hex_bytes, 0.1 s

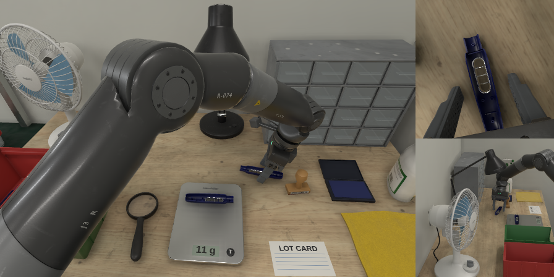R 149 539 508, -31 95 9, 29 0 96, 60. Camera 1376, -2 63 78, 100 3 0

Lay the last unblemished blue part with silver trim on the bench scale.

800800800800800800CD8
